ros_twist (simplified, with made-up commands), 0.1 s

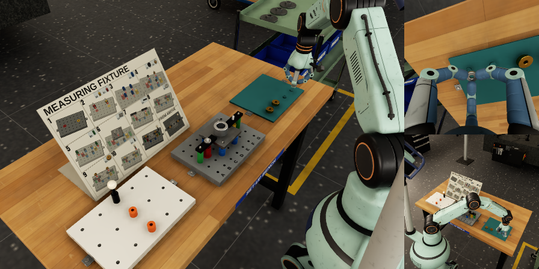R 386 -464 893, 0 0 -100, 70 72 0, 16, tips 0 -16 132, 14 8 131, -14 8 132. Base. Camera 4 610 1619, 45 -57 -69, -78 -63 1

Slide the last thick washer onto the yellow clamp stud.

twist: {linear: {x: 0.024, y: 0.222, z: 0.077}, angular: {x: -0.02, y: -0.02, z: 0.15}}
gripper: {position: 0.001}
thumb: {thumb_x: 0.000, thumb_y: 0.000, thumb_z: 0.000}
index: {index_x: 0.000, index_y: 0.000, index_z: 0.000}
middle: {middle_x: 0.000, middle_y: 0.000, middle_z: 0.000}
cmd_vel: {linear: {x: 0.000, y: 0.000}, angular: {z: 0.00}}
